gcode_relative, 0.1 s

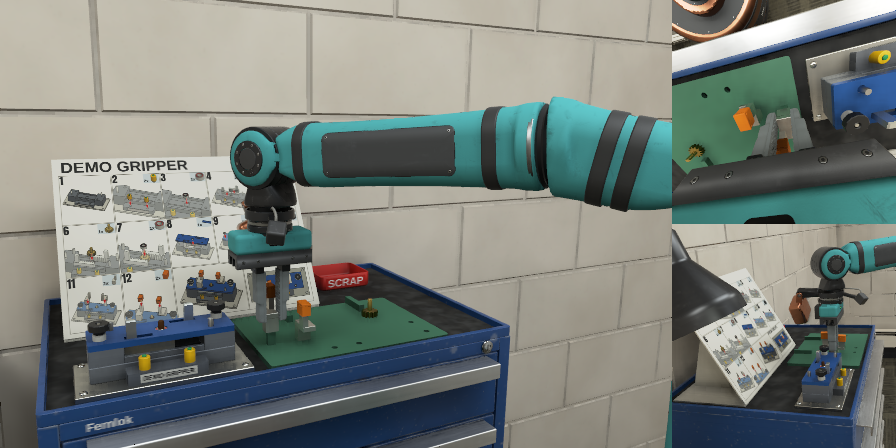R 561 200 51, 0 0 -100, 19 98 0, 19. Camera -133 594 323, 79 -58 -18, -59 -81 1

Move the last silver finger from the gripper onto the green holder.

G91 G1 X-0.3 Y0.2 Z-4.2 A0.0 B0.0 C0.0 S0.0
